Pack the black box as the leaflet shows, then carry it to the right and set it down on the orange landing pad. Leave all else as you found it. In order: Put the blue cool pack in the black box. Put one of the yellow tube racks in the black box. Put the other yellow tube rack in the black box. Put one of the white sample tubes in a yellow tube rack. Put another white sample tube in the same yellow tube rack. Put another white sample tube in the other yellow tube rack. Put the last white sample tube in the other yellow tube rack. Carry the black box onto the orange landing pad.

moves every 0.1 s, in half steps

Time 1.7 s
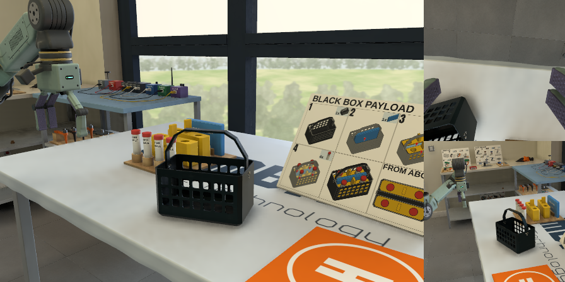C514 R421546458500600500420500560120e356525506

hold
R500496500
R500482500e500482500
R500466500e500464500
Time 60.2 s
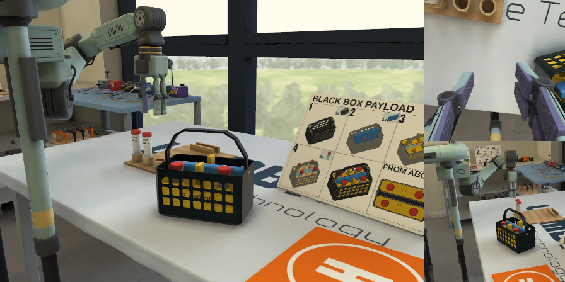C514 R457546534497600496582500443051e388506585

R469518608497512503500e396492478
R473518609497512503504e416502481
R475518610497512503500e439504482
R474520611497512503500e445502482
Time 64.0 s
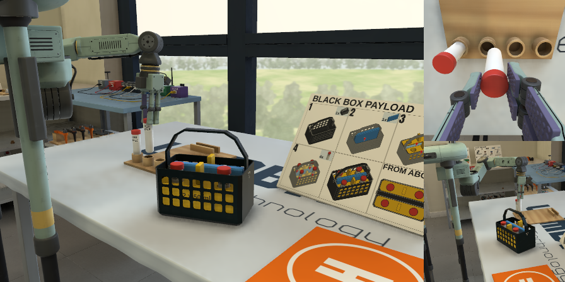C514 R449559570493600493574500433031e364507579

R562468428500494500500
R562470421500490500500
R565468418498490499500
R564466420498488499500e585484509
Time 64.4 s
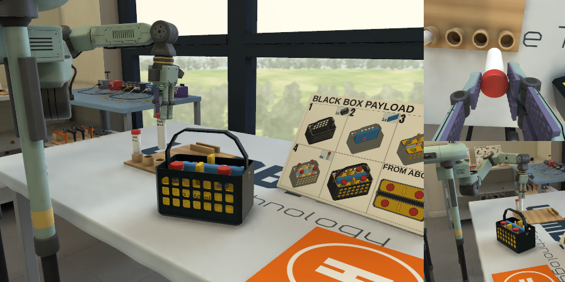C514 R463552553493599492578501437031e380498581

R561468423498488499500e587500512
R559470423498488499500e592506509
R563466422501488498500e599500501
R563466424501488498500e594488489
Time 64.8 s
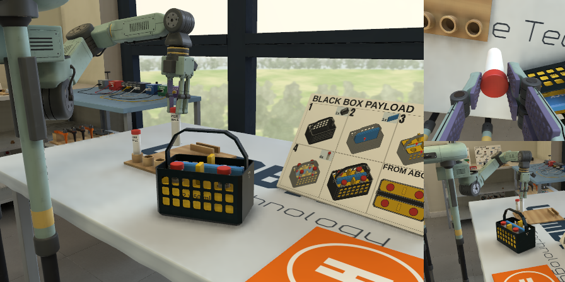C514 R476545537494599492583500444031e400497582

R566464421500488500500e602494485
R566466421498488499500e600490476
R566466421498486499500e598492469
R567466419501486498500e598496463
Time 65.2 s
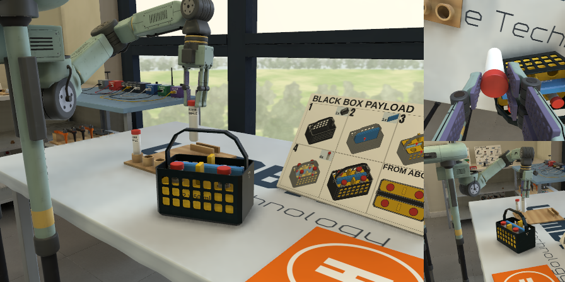C514 R490538520494599491588501452031e422495577

R565470416501486498500e593488455
R563474416501486498500e590492450
R560484421499486497500e586504450
R558494420498486499500e579502446
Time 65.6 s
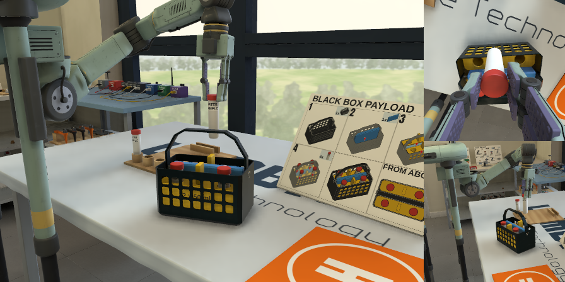C514 R504532502496599491592500462031e442494566

R556510426500490500500e564496447
R551522433501494498500e556500451
R536534455
R518538478499498497500
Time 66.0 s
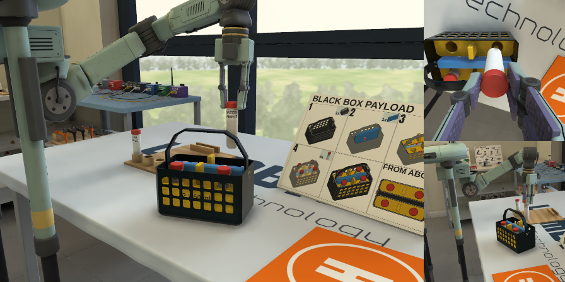C514 R514536488496600491594501467031e454494556

R504524495
R500508500
hold
hold
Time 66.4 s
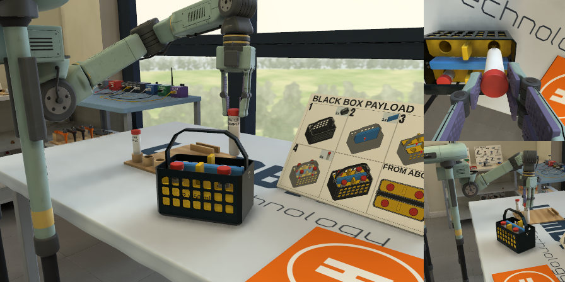C514 R515539487497599490595500467031e455496556

R502522501
R502544501
R500558500
R498556499
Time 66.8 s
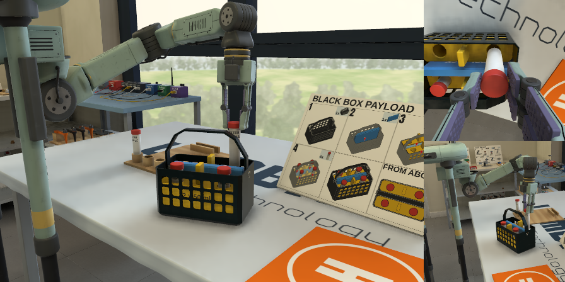C514 R515549487497600491595500467031e455499558

R496546499
R498536499
R500542500
R502550501
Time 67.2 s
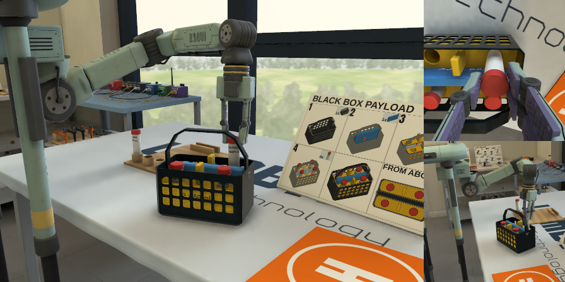C514 R515558487497599490595500467031e456502559

R500558500
R498556499
R498546499e504526508
R500532500
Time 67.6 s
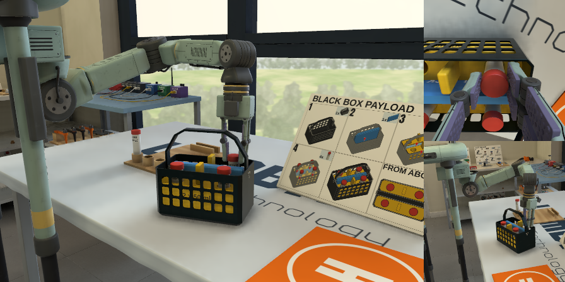C514 R515569487497599490595500467031e457508561

R500518500
hold
hold
R500500500500500500515
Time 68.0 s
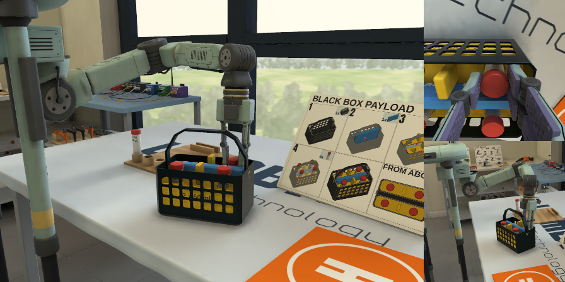C514 R515571487497599490595500467031e457509561

R500500500500500500514
hold
hold
hold
hold
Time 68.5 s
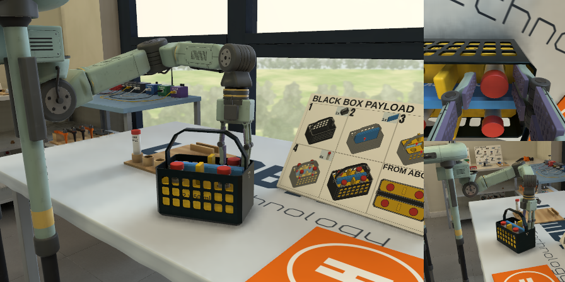C514 R515571487497599491595500467045e457509561

R499486502
R500464506
R499448516
R496448530
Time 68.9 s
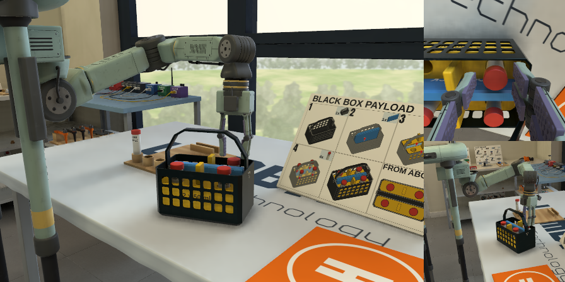C514 R515564489497600490595500467045e456506561

R487456553499502502500
R472470579499504502500
R453482592500506500500
R440490592500510500500e417510559
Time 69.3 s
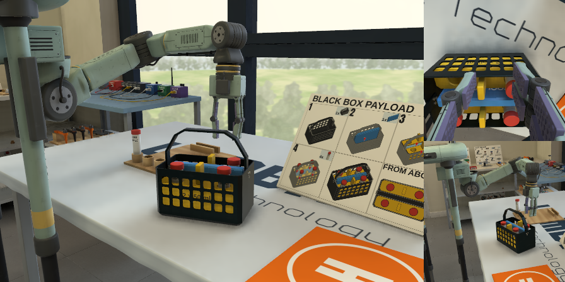C514 R509557504497599490594500465045e444504570

R433492590500512500504e412514556
R428496586499512502500e408516550
R423496586501512503500e403516544
R423494582501512503500e403518538
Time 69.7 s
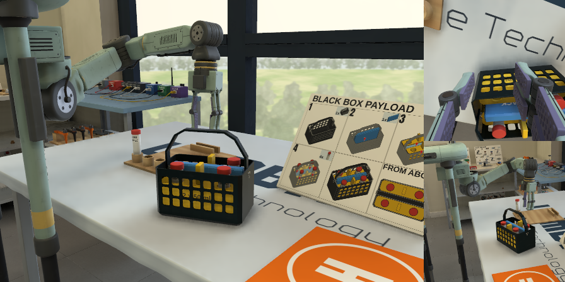C514 R494555522496599490590499457049e424507581

R420494583502512501500
R423496582501512503500
R422498584499512502500e390506515
R425500581499512502500e389492504
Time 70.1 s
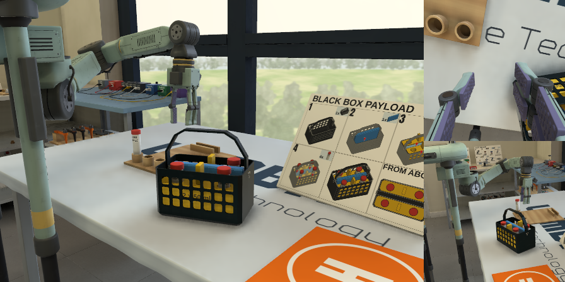C514 R477554540496599491586499449049e400510586

R423502580501512503500e394496497
R421502581501512503500e389488487
R423502580502512501505e396496483
R426498583502512501500e405490475
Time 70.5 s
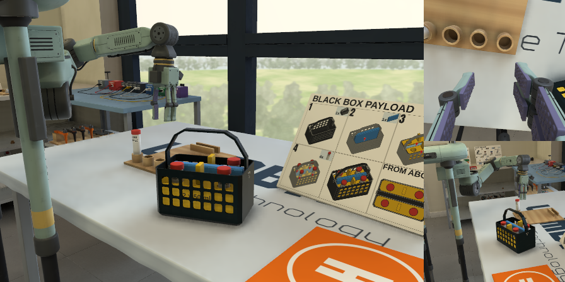C514 R460555558495600492581499442049e377509584

R428498584499512502503e413490471
R426496583499512502500e421496470
R428498579502512501500e428484464
R430500580502510501500e435490466
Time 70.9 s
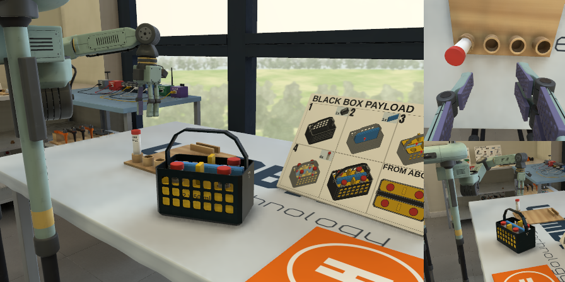C514 R444554575494599492576499435052e359507577

R442510567e454508479
R462526544e471520491
R482528524
R494514506
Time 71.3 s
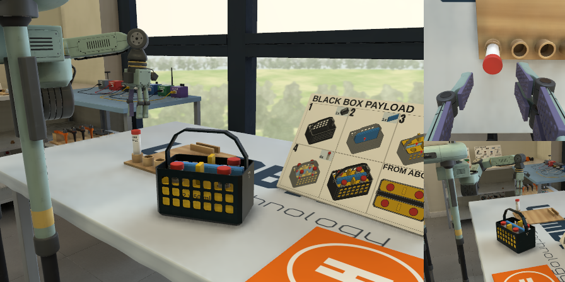C514 R435558586494599492574499433052e351510574

hold
hold
R502500501
R500510500500502500503
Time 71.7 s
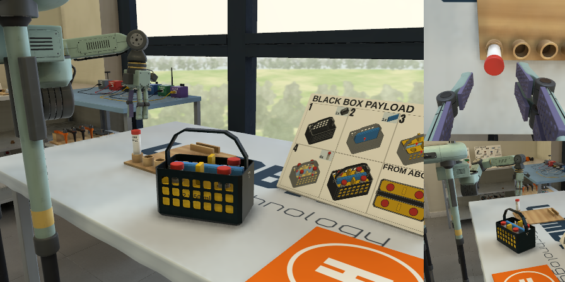C514 R435558586493599492574500433052e351510574

R496528499500502500503
R494544498500500500494
R497554497
R499552496500500500490
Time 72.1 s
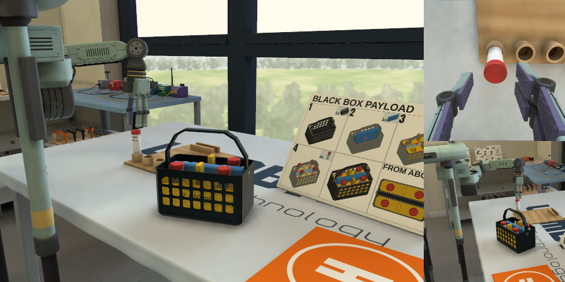C514 R434567586493599492574500432049e350514574

R501542496
R501524498
R500510500
hold
